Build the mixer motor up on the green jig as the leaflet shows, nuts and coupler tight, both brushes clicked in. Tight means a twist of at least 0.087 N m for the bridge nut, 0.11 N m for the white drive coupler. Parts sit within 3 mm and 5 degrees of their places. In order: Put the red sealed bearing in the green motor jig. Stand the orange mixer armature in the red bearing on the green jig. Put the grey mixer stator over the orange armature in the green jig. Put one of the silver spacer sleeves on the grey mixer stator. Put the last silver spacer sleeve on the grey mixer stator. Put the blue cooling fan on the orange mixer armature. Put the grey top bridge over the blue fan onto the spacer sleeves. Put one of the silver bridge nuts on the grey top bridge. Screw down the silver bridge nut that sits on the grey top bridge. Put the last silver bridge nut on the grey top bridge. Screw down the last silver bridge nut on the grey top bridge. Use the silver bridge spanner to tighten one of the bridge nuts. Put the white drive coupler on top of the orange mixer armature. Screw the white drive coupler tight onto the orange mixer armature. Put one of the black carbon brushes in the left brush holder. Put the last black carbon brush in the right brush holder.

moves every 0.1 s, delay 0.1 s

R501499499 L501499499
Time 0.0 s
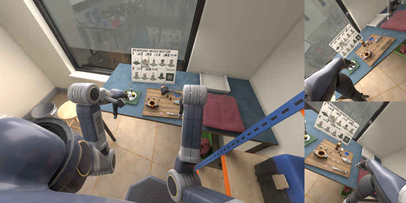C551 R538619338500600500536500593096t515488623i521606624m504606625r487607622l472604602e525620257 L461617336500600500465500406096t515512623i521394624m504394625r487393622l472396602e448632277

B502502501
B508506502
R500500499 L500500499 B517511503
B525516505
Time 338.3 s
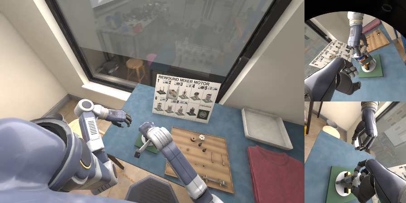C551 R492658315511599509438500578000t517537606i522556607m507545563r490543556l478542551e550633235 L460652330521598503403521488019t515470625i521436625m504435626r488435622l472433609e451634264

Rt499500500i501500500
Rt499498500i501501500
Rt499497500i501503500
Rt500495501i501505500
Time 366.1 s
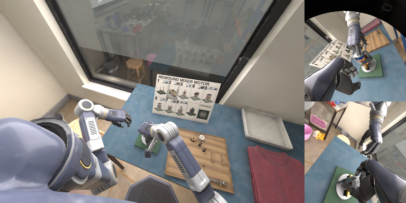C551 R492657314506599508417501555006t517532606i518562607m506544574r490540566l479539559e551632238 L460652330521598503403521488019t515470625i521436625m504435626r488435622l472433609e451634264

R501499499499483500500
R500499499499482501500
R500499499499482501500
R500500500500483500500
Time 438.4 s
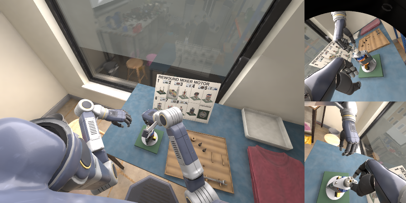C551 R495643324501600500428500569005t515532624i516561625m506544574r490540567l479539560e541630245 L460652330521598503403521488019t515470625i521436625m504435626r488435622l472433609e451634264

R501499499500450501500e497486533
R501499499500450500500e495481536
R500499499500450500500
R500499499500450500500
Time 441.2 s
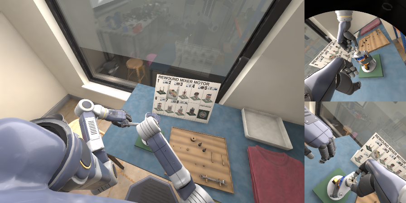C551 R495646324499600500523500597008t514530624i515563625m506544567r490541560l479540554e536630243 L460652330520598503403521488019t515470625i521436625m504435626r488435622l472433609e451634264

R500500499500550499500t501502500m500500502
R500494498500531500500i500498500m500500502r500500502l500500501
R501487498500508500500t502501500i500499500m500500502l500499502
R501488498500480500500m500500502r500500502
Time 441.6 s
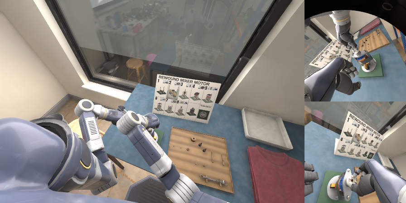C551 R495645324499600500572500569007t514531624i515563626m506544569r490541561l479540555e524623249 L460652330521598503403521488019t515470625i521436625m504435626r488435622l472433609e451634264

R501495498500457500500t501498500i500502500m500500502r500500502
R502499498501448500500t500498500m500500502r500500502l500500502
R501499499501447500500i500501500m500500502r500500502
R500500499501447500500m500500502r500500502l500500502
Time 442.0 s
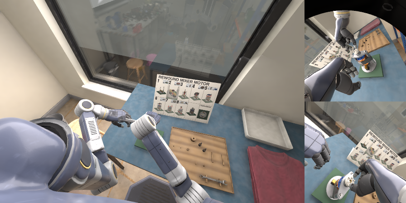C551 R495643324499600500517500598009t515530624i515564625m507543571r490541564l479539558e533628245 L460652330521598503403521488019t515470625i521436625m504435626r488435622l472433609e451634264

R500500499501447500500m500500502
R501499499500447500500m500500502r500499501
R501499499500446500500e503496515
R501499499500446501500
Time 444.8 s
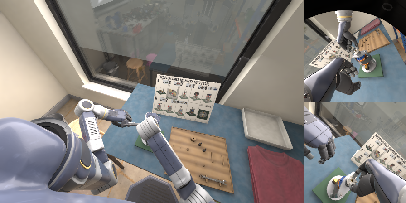C551 R495647325499600500523500597010t514529624i515564625m507543574r490540566l478539559e536630243 L460652330520598503403521488019t515470625i521436625m504435626r488435622l472433609e451634265

R500500499500550500500i500499500
R501493499500532500500t502501500
R501486498500508499500
R501489498501479500500
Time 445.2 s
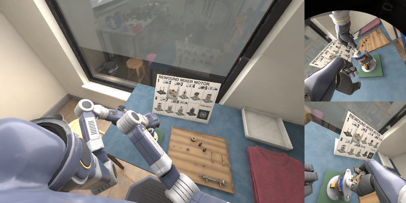C551 R495645324499600500573500569009t515530625i515564626m507543574r490540566l478539559e524623250 L460652330521598503403521488019t515470625i521436625m504435626r488435622l472433609e451634264

R501496498501457500500t500499500
R502499498500449500500t499499500
R501499499500447500500
R500500499501446500500
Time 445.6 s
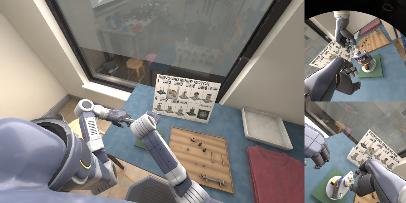C551 R495643324500600500518500598009t516530625i515564626m507543574r490540566l478539559e533628245 L460652330520598503403521488019t515470625i521436625m504435626r488435622l472433609e451634264

R500500499501447500500
R501499499500447500500
R501499499500447501500
R500499500500447501500e500492523
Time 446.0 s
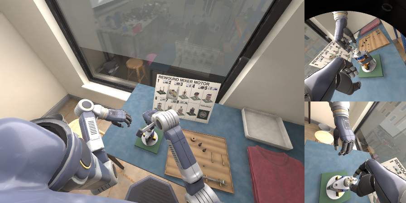C551 R495643324501600500440501580009t515529625i515564626m507543574r490540566l478539559e541630244 L460652330521598503403521488019t515470625i521436625m504435626r488435622l472433609e451634264

R500499500500446501500
R500498499500446501500
R501499499500447501500
R501499499500447500500
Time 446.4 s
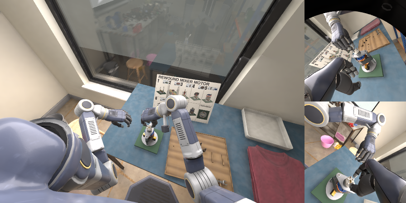C551 R495643324500600501401500511009t515529625i515564626m507543574r490540566l478539559e541625256 L459652330521598503403521488019t515470625i521436625m504435626r488435622l472433609e451634264

R501499499500447500500
R501498499500447500500
R501498499500450500500
R501499498500470500500
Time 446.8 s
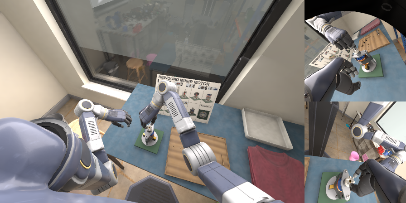C551 R495643324500600501424500435009t515529625i515564626m507543574r490540566l478539559e540612274 L459652329520598503403521488019t515470625i521436625m504435626r488435622l472433609e451634264

R501499498500490500500
hold
hold
R501508499
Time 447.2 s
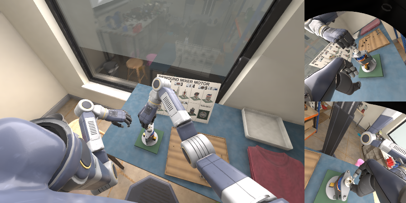C551 R495643324500600500437500422009t515529625i515564626m507543574r490540566l478539559e539606279 L460652329521598503403521488019t515470625i521436625m504435626r488435622l472433609e451634264

R500515499500504500500
R500511499500523500500
R501503499500543500500
R501502498500552500500i500501500
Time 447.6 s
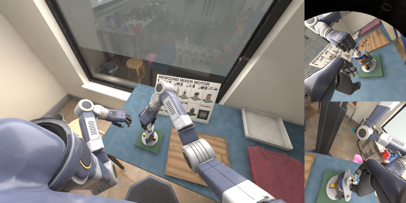C551 R495647324500600500420500440010t515529625i515564625m507543574r490540566l478539559e540610276 L460652329521598503403521488019t515470625i521436625m504435626r488435622l472433609e451634264

R501502498500554500500t500501500e503534457
R501502498500554500500
R500502499500554500500
R500502499500554500500
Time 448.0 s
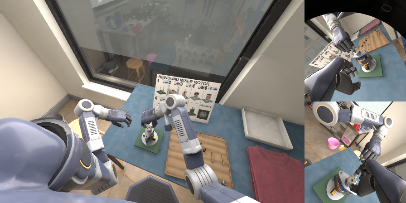C551 R495646324500600500401500517010t514529625i515564625m507543574r490540566l478539559e542624259 L459652330521598503403521488019t515470625i521436625m504435626r488435622l472433609e451634264

R501502498500554500500
R501502498500554500500i499501500
R500502498500554500500t501502499
R500502498500554500500
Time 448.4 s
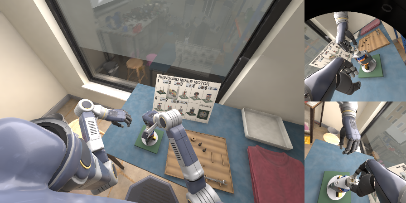C551 R495646324500600500445500584010t514529625i515564625m507543574r490540566l478539559e542630244 L460652330521598503403521488019t515470625i521436625m504435626r488435622l472433609e451634265

R500501499500554500500
R500501499500554500500
R500501499500554500500
R500501498500554499500t502501500e466485516
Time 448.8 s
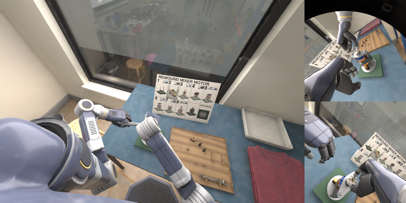C551 R495647324499600500523500597009t514529624i515564625m507543574r490540566l478539559e537630243 L460652330520598503403521488019t515470625i521436625m504435626r488435622l472433609e451634265

R500500498500550499500e464481517
R500493498500531500500i500500501
R501487498500507500500
R501490499500480500500
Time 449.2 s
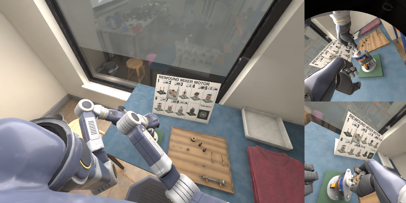C551 R495645324499600501572500569009t516530624i515565626m507543574r490540566l478539559e525623249 L460652330521598503403521488019t515470625i521436625m504435626r488435622l472433609e451634264

R501496499500458500500t499500500
R502499498500448499500i500500499
R501499498501447500500
R500499498501447500500
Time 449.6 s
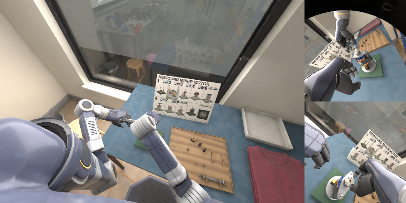C551 R495643324500600500517500598009t515530624i515564625m507543574r490540566l478539559e533628245 L460652330521598503403521488019t515470625i521436625m504435626r488435622l472433609e451634264

R500499499500446500500
R500499499500446500500
R500499499500447501500
R501499500500447501500
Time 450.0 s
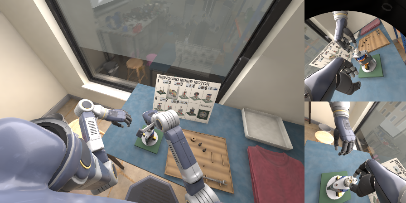C551 R495643324501600500440501580009t515530624i515564625m507543574r490540566l478539559e541630244 L460652330521598503403521488019t515470625i521436625m504435626r488435622l472433609e451634264

R501499500500447501500
R500499499500446501500e497483537
R500499499500446500500e495478541
R501498499500447500500
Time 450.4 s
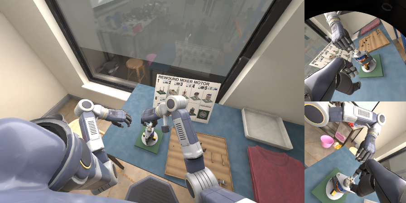C551 R495643324500600501401500510009t515530624i515564625m507543574r490540566l478539559e542625256 L459652330520598503403521488019t515470625i521436625m504435626r488435622l472433609e451634264

R501498499499447500500
R501499499500447500500
R501500499500451500500
R501507498500470500500
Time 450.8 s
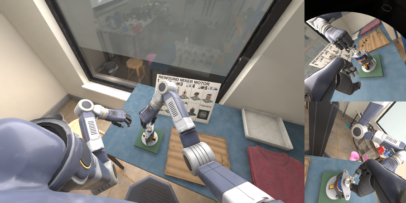C551 R495643324500600501424501435009t515530624i515564625m507543574r490540566l478539559e540612274 L459652329520598503403521488019t515470625i521436625m504435626r488435622l472433609e451634264

R500513498500493500500
R501510498500521500500
R501503498500543501500
R501501498500553501500
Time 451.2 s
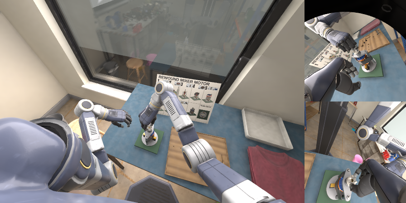C551 R495647324500600500421500439009t515529624i515564625m507543574r490540566l478539559e540610276 L460652329521598503403521488019t515470625i521436625m504435626r488435622l472433609e451634264

R501501499500555500500
R501501499500554500500i500499501
R500501499500554500500t501500501
R500501499500555500500
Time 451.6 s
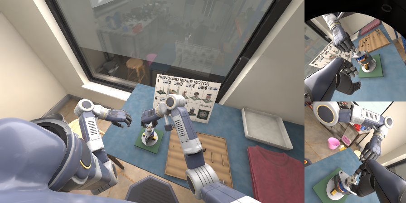C551 R495647324500600500401500516009t514529624i515564626m507543574r490540566l478539559e543624259 L459652330521598503403521488019t515470625i521436625m504435626r488435622l472433609e451634264

R501502498500555501500e498515462
R501502498500554501500e496510468
R501502499500554500500t502501500i499501500
R500502499500554500500
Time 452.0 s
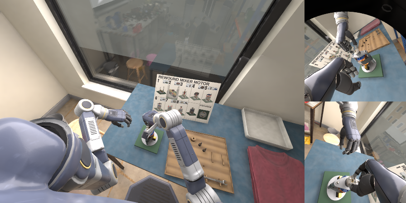C551 R495647324499600500445500583010t514529625i515564626m507543574r490540566l478539559e542630244 L459652330521598503403521488019t515470625i521436625m504435626r488435622l472433609e451634265

R500502499500554500500
R500502499500554500500t502501499
R500502498500554500500i499500499
R500502498500555500500
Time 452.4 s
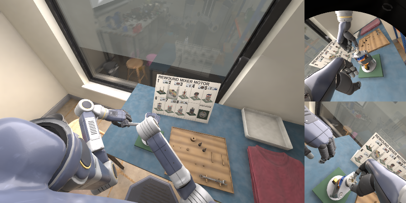C551 R495647325499600500523500597010t514529625i515564626m507543574r490540566l478539559e536630243 L460652330520598503403521488019t515470625i521436625m504435626r488435622l472433609e451634265

R500500499500551499500t502501500
R501493498500531499500
R502487498500507500500
R502489498500480500500t502501500
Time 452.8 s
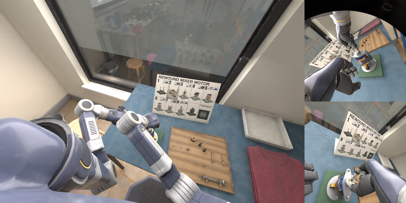C551 R495645324500600500572500569009t516530624i515564625m507544574r490540566l478539559e525623250 L460652330521598503403521488019t515470625i521436625m504435626r488435622l472433609e451634264

R501495498500458500500t499500500i500500501
R501499498501449500500
R500499499501447500500
R500499499500446500500
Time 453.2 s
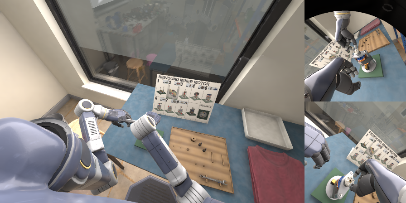C551 R495643324500600500518500598009t515530624i515564626m507543574r490540566l478539559e533628245 L460652330521598503403521488019t515470625i521436625m504435626r488435622l472433609e451634264

R500500499500446501500i500500499
R500500500500447501500
R501499500501447501500
R501499499501447501500e501493522
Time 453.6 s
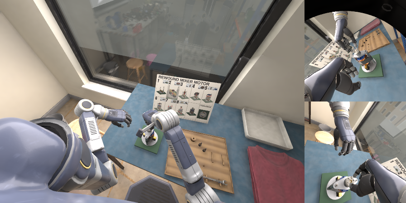C551 R495643324501600500440501580008t515530624i515564625m507543574r490540566l478539559e541630244 L460652330521598503403521488019t515470625i521436625m504435626r488435622l472433609e451634264

R501499499500447501500e498488531
R500499499500446500500e498482538
R501499500500446500500e498477542
R501499500499447500500
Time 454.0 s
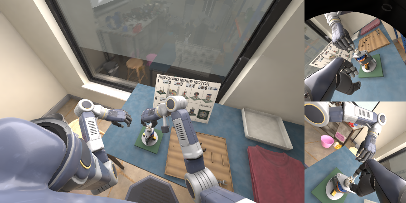C551 R495643324500600501401500510009t515530624i515564625m507543574r490540566l478539559e542625256 L459652330520598503403521488019t515470625i521436625m504435626r488435622l472433609e451634264

R501498499499447500500
R501498499500447500500
R501498498500451500500
R501498498500470501500
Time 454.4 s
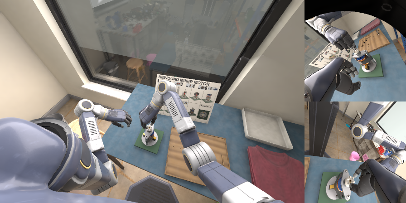C551 R495643324500600500424501435009t515530624i515564625m507543574r490540566l478539559e540612274 L459652329520598503403521488019t515470625i521436625m504435626r488435622l472433609e451634264

R501499499500490501500
R501500498
hold
R500501499
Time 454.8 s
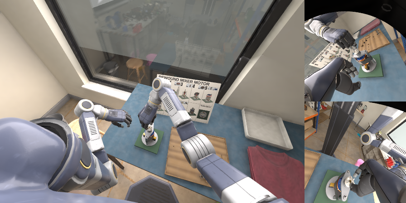C551 R495643324499600500437500422009t515530624i515564625m507543574r490540566l478539559e539606279 L460652329521598503403521488019t515470625i521436625m504435626r488435622l472433609e451634264

R500507499
R501512499501504500500
R501510499500523500500
R501504499500543500500
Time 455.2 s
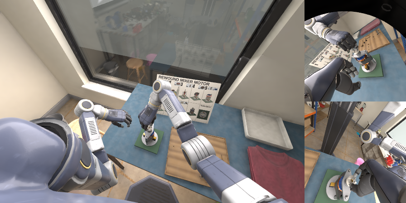C551 R495646324500600501431500427009t515530624i515564625m507543574r490540566l478539559e539607278 L460652329521598503403521488019t515470625i521436625m504435626r488435622l472433609e451634264

R501501498500552500500
R501501498500554500500
R500502499500554500500
R500502499500554501500t501500500i500500501
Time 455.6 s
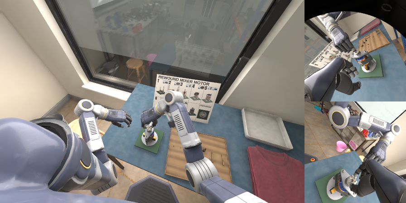C551 R495647324500600500400500497009t514530624i515564625m507543574r490540566l478539559e542621264 L459652329521598503403521488019t515470625i521436625m504435626r488435622l472433609e451634264

R500501498500554501500
R500501498500554500500i499500501
R501502499500554500500
R501502499500553500500
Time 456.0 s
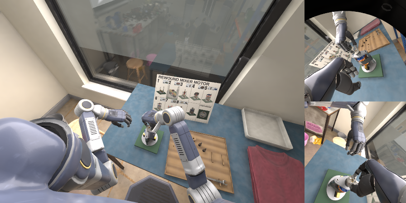C551 R495647324500600500429500571010t514529624i515564626m507543574r490540566l478539559e543630247 L459652330521598503403521488019t515470625i521436625m504435626r488435622l472433609e451634264

R500502498500553500500e489502489
R500502498500554500500e483498498
R500502499500554500500i500501500
R500502499500554500500t502501500
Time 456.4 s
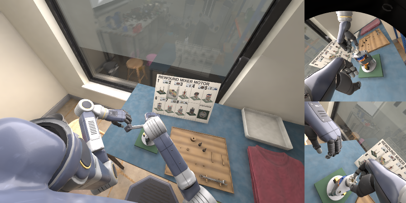C551 R495647325499600500503500600010t514529624i515564626m507543574r490540566l478539559e539631242 L460652330520598503403521488019t515470625i521436625m504435626r488435622l472433609e451634265

R500502498499554500500
R500500498499551500500
R500494498500532499500i499501500
R500487498500507499500
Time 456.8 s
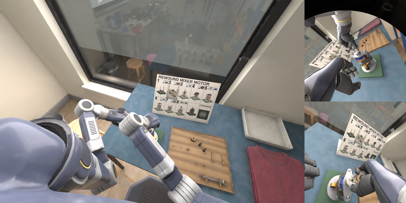C551 R495646324499600501570500571010t515529624i515564626m507543574r490540566l478539559e526624249 L460652330520598503403521488019t515470625i521436625m504435626r488435622l472433609e451634264

R500489498500479500500
R501496498500457500500t500501500
R502499498500449500500t499500500i500500499
R501499499500447500500
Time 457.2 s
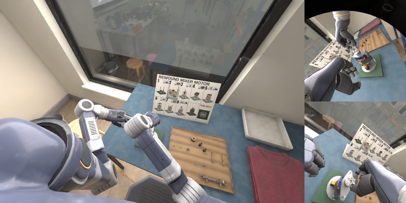C551 R495643324500600500537500593009t516530624i515564626m507544574r490540566l478539559e530626247 L460652330521598503403521488019t515470625i521436625m504435626r488435622l472433609e451634264

R500500500501447500500
R500500499501447500500i500500501
R500499499500447500500i500500501
R501499499500446501500
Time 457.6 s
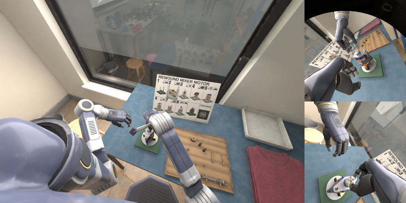C551 R495643324501600500458500591009t515530624i515564625m507543574r490540566l478539559e541630243 L460652330521598503403521488019t515470625i521436625m504435626r488435622l472433609e451634264

R501499499500446501500
R501499499500447501500e498488531
R501499499500447501500e496483537
R500499499500446500500
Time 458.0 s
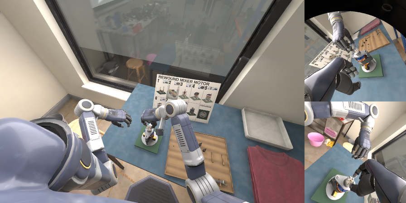C551 R495643324500600501405500531009t515530624i515564626m507543574r490540566l478539559e542627252 L459652330520598503403521488019t515470625i521436625m504435626r488435622l472433609e451634264

R500499499500446500500
R501498499499447500500
R501498499500447500500
R501500499500451500500
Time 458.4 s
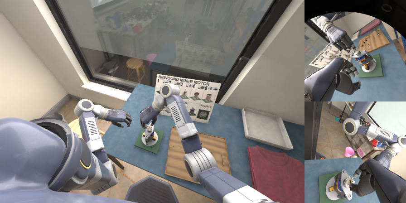C551 R495643324500600501413500451009t515530624i515564626m507543574r490540566l478539559e541616270 L459652329520598503403521488019t515470625i521436625m504435626r488435622l472433609e451634264

R502507499500470500500
R502513498500494500500
R501511498500521500500
R501504498500543500500
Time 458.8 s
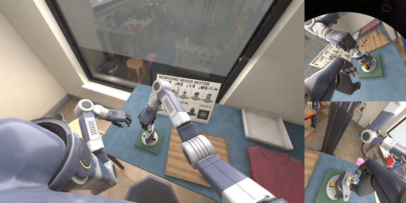C551 R495647324500600500432500427009t515529624i515564626m507543574r490540566l478539559e540607279 L460652329521598503403521488019t515470625i521436625m504435626r488435622l472433609e451634264

R501503498500553500500
R501503499500555500500
R501502499500554500500
R501502499500554500500
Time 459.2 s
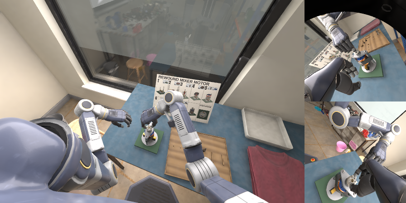C551 R495647324500600500400500496010t515529624i515564626m507543574r490540566l478539559e543621264 L459652330521598503403521488019t515470625i521436625m504435626r488435622l472433609e451634264

R501502499500555500500i499501500e499519457
R501502499500555500500e497515461
R501502499500554500500
R501502499500554500500
